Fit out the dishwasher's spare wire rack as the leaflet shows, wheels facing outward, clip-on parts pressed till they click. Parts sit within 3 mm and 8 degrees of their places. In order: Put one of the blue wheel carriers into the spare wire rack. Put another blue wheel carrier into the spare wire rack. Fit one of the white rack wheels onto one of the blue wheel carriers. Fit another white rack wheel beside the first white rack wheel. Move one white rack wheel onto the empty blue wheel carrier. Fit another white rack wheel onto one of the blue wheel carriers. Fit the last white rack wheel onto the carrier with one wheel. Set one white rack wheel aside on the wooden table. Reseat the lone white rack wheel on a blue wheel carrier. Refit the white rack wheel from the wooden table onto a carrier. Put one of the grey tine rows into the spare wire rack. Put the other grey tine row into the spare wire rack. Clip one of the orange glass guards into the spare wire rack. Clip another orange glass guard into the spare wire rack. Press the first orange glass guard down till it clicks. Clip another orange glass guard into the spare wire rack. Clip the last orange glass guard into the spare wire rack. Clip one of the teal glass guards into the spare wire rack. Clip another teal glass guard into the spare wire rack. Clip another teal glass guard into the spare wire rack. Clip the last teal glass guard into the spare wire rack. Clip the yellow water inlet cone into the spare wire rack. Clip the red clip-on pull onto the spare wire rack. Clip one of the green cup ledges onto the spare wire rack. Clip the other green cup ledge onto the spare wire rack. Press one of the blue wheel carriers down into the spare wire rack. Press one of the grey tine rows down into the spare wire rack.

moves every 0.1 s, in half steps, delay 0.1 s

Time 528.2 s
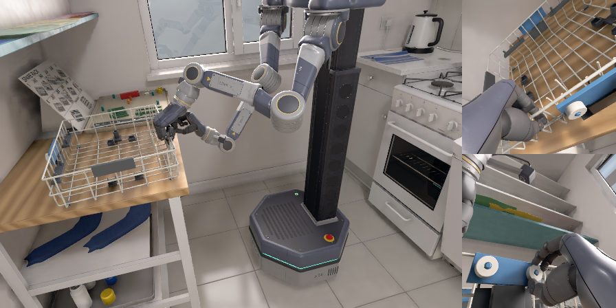C530 R438607494405497468489409541019t516532623i523567625m506566624r490543556l478542551e532578525 L443607459498600499594502535000t509455623i517453624m506457564r490460565l478461559e535576430

hold
R504502502
R504502502t501512497m501494498
hold
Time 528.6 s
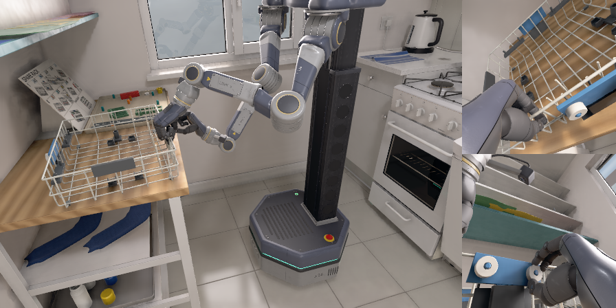C530 R438607494405497468488409541019t516532623i523567625m506566624r490543556l478542551e532578524 L443607459498600499594502535000t509455623i517453624m506457564r490460565l478461559e535575430

hold
hold
R502502501
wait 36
R504502502
R505502503
hold
hold
hold
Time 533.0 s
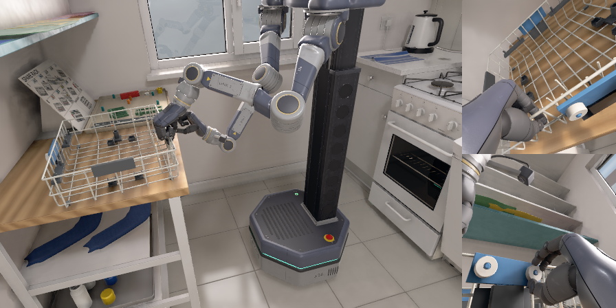C530 R438607494405498467488409541020t516532624i523567625m507566625r490543556l478542551e533578524 L443607459498600499594502535000t509455623i517453624m506457564r490460565l478461559e535575430

hold
hold
hold
hold
hold
hold
hold
hold
hold
Rt500513496i499491498m500493497
hold
hold
hold
hold
hold
hold
hold
hold
hold
hold
hold
hold
hold
hold
hold
Rt502513496
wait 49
R502500501 L507522503
R498500499t501510497i499493498m499494498 L507514503t506502501m500500507
Rt500503499i499498499m500498499 L505506503t506507502i499491502
Rt500499500i500501500m500501500 L505498503t506516502i498481503
